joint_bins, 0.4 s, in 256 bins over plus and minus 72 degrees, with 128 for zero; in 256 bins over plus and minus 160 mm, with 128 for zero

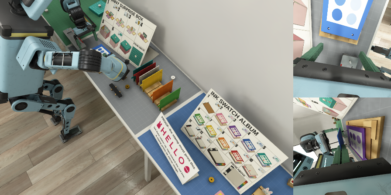R joints -17 127 -2 107 -148 -67 124, 415 -273 72, 2 98 -21, 0 -21 -98, 1. L joints 130 6 -98 104 -83 66 7, 392 -104 64, 0 -26 -97, -100 0 0, 110. Torso joints 379. Base. Camera 7 -1226 1168, 33 42 -84, 79 -61 0

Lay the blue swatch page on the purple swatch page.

125 128 129 127 128 128 127 0 128 128 128 128 128 128 128 255 128 128 128 128
